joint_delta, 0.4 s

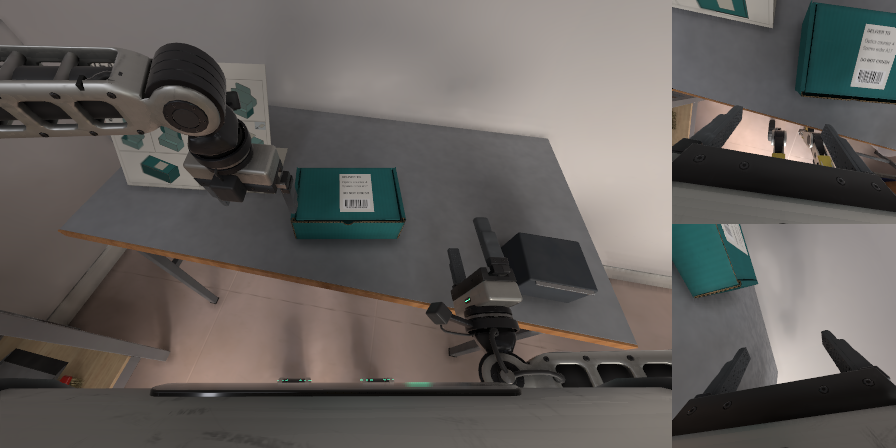R joints 25 63 -101 128 -75 -91 26, 332 -236 134, 100 -4 3, -3 0 100, 100. L joints 93 45 -97 125 80 -82 73, 379 133 190, 17 -2 -99, -14 -99 0, 110. Torso joints 458. Base. Head 0 56. Camera 111 0 518, 56 0 -83, 0 -100 0

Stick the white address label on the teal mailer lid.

done
